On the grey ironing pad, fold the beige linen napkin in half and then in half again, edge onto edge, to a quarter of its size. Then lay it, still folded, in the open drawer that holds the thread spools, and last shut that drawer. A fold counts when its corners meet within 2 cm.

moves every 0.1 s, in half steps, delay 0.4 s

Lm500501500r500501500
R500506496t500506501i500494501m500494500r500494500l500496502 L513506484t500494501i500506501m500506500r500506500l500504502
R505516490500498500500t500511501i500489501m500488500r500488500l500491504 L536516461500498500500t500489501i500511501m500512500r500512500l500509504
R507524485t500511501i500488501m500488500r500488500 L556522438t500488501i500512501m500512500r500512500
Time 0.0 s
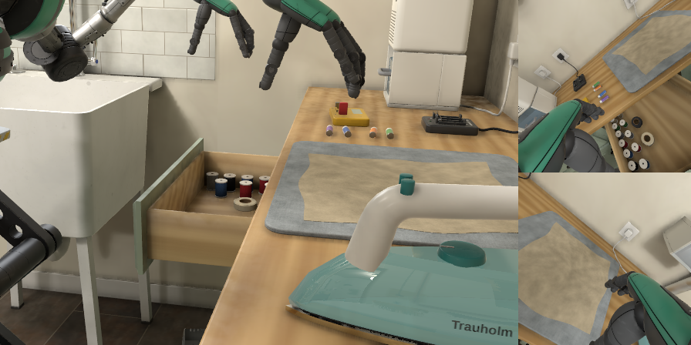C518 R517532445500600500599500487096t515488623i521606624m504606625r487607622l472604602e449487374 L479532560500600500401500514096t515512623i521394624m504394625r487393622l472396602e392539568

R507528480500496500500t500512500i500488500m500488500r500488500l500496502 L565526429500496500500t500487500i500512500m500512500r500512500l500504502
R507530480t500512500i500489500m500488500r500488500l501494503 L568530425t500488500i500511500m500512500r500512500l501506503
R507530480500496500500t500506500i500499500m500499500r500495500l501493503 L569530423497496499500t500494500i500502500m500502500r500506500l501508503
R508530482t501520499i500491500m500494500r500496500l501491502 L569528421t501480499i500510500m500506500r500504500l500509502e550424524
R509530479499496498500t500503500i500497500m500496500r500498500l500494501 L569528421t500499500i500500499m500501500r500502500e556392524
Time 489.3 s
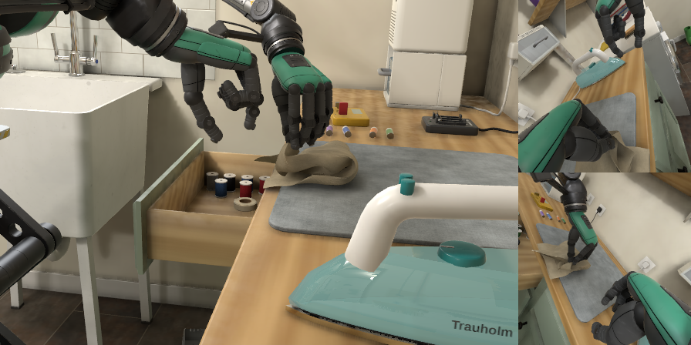C518 R492542425522597511586475545017t515524624i515569625m506543574r490540566l479539560e419503333 L516555465509598484463518591000t517459625i516447626m505457624r487453622l472451609e450487552

L489516500
hold
hold
hold
hold
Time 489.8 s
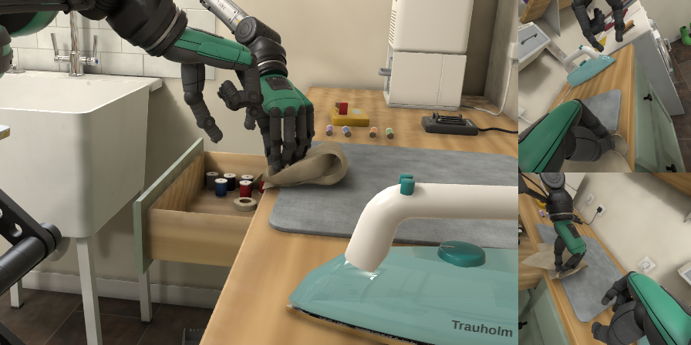C518 R492542425522597511586475545017t515524624i515569625m506543574r490540566l479539560e419503333 L510563465508598484463518591000t517459625i516447626m505457624r487453622l472451609e449489553

L510484498
L521470499
L529458498500498500500
L532454499502496499500
L533452498500496500500e507478489
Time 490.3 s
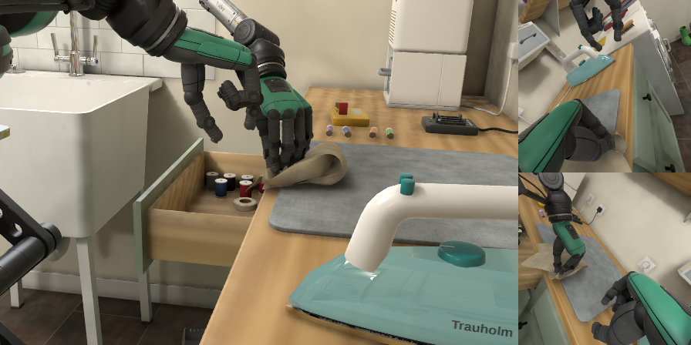C518 R492542425522597511586475545017t515524624i515569625m506543574r490540566l479539560e419503333 L510563465508598485463517591000t517459625i516447626m505457624r487453622l472451609e449490553

L537452497499496498500
L540456498500494500500
L544458496500492500500
L543460495500490500500
L545462494501490497500
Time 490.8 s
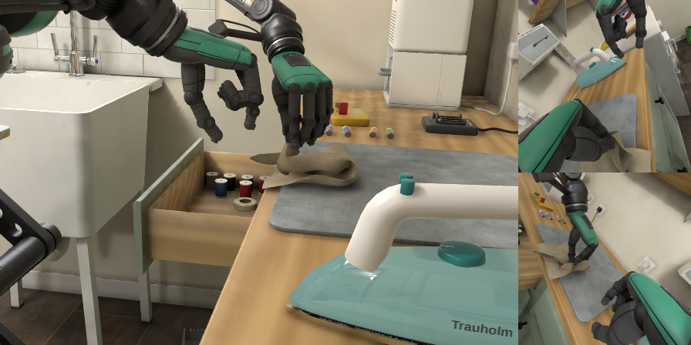C518 R492542425522597511586475545017t515524624i515569625m506543574r490540566l479539560e419503333 L518552464509598485461518591000t517459625i516447626m505457624r487453622l472451609e450486551

L547464493500490500500
L548468492500490500500
L550476492499490498500
L554482490499488496500
L554486490497486497500
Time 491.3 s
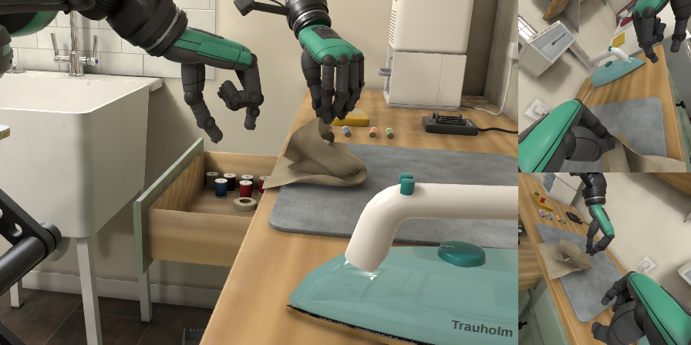C518 R492542425522597511586475545017t515524624i515569625m506543574r490540566l479539560e419503333 L529542464510598486455518587000t517459625i516447626m505457624r487453622l472451609e453483546

L552490491497486497500
L545494494497488497500
L535496496497490497500
L520498497
hold
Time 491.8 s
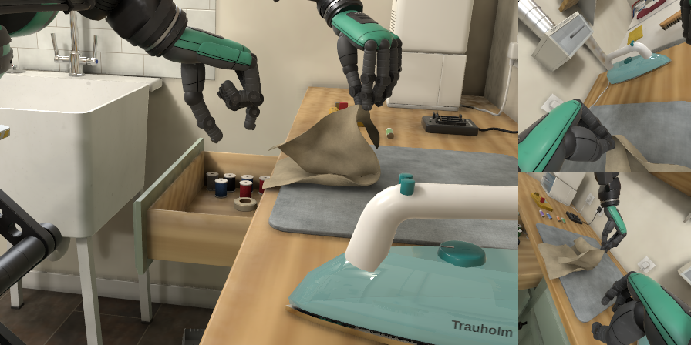C518 R492542425522597511586475545017t515524624i515569625m506543574r490540566l479539560e419503333 L543536462513598485446519582000t517459625i516447626m505457624r487453622l472451609e458482538

hold
hold
hold
hold
hold
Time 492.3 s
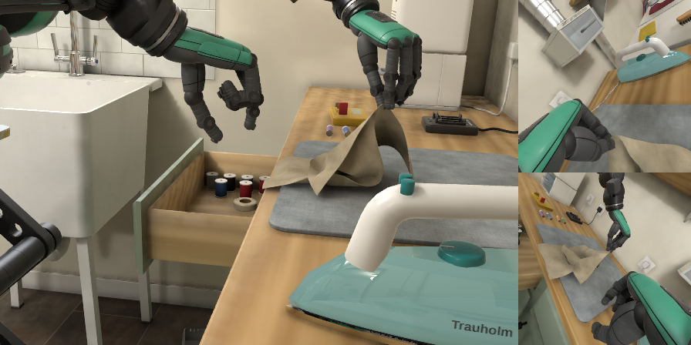C518 R492542425522597511586475545017t515524624i515569625m506543574r490540566l479539560e419503333 L549535461515598484442522578000t517459625i516447626m505457624r487453622l472451609e461483533

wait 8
Rt500498501i500503501m500500501
Rt500490502i500512502m499500511r500499505l500499501
Rt500479502i502522502m498514535r499503528l501497516
Rt500474500i502527499m497545547r497530551l498511540
Rt500475497i503519498m498553535r496563546l493546545
Ri504513497m500541513r499561523l492561525
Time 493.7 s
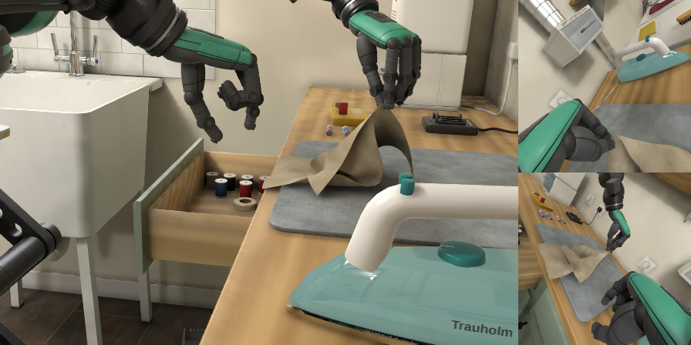C518 R492542425522597511586475545018t515523624i515570626m506543575r490540566l479539560e419503333 L549536461515598484442522578000t517459625i516447626m505457624r487453622l472451609e461483533

Rm501520500r501531503l496547502
Rt500497499m500512499r501512498l500522494
Rt501500500i501499500m500502500r500503499l500504498
R506506504502500495500t500506501i501493501m500491500r500496499l500491504 L502496499
R516516513508498486500t500511501i500488501m500488500r500489500l500494503 L504494499500498500500
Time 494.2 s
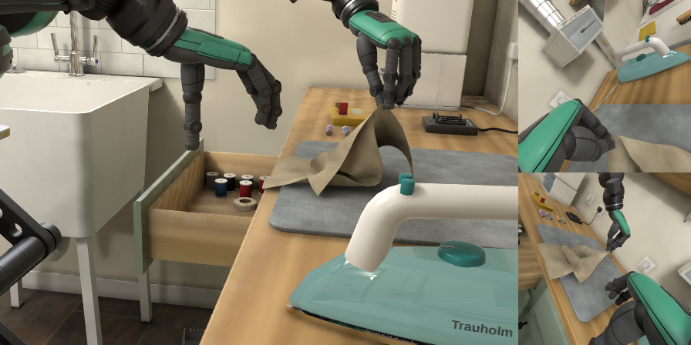C518 R492542425522597511586475545092t515491624i519601625m504594626r487595624l473580610e419503333 L549536461515598484442522578000t517459625i516447626m505457624r487453622l472451609e461483533

R524526523513496478500t500514501i500487500m500488500r500489500l500495502 L507492497500496500500
R529532525515496473500t500512500i500489500m500488500r500488500l500493501 L509490496
R528532524515496473500t500511500i500489500m500488500r500489500l500492501 L509488496500498500500
R523526521513494478500t500512500i500489500m500494500r500488500l500493501 L506490498500498500500
R517520523512494481500t500504500i500495500m500495500r500495500l500494500e488578513 L505492496500496500500
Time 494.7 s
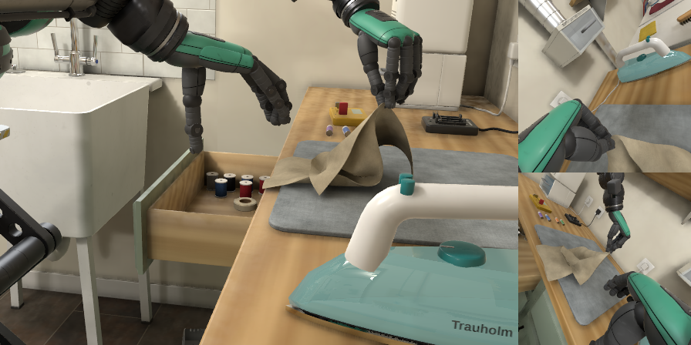C518 R494543426526596514585471545086t515495624i521597626m504595625r488599622l472593608e419505334 L550535461515598484442522578000t517459625i516447626m505457624r487453622l472451609e461483533

R515520524510496481500t500503500i500496500m500496500r500495500e475620529 L506494498
R514522520509498484500t500503500m500497500e460648547 L506494498
R518522508510500486500e448646560 L504494499500498500500
R517524504508500486500t500503500i500498500m500499500e447624565 L504494499
R517524504508500486500t500501500i500499500m500499500e453596563 L504492499
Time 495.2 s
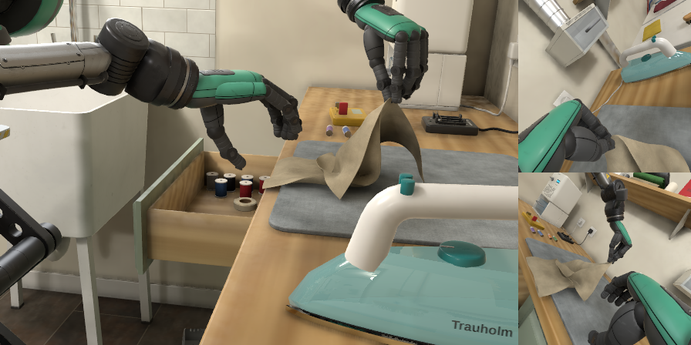C518 R501549433544586527574449543053t515512625i521580625m504581625r488581622l472583609e419518336 L552533460515598484439522577000t517459625i516447626m505457624r487453622l472451609e461482531

R517522511509498484500t500501500m499500500e460574560 L503492497500498500500
R515520511509498484500i500501500m500501500e470554550 L503496497
R509512507 L504496499
hold
hold
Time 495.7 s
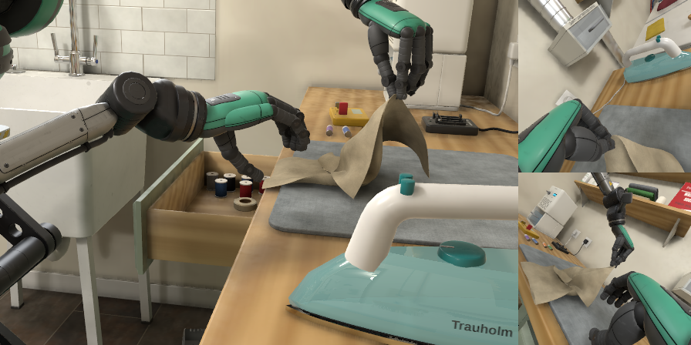C518 R505554437553578534566437541047t515515625i521577626m504577625r488579622l472580609e407550349 L553531459515598485438522576000t517459625i516447626m505457624r487453622l472451609e462481529

hold
hold
hold
hold
hold
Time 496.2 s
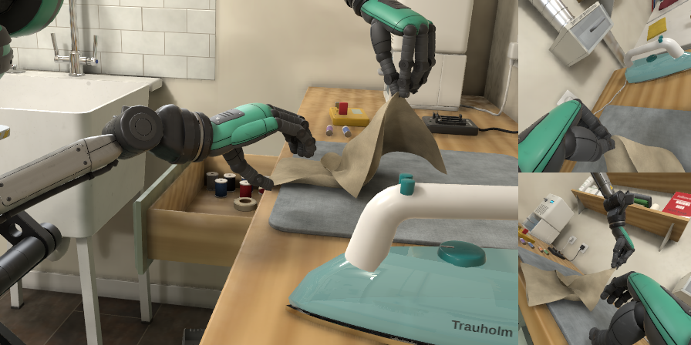C518 R508556439559571538560430538047t515516625i521578625m504578625r488579622l472580609e403557356 L554531459516598485438522575000t517459625i516447626m505457624r487453622l472451609e462481528

hold
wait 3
R513488495509506512500
R524478491519510521500
R531472491522512526500
R531474491523512528500
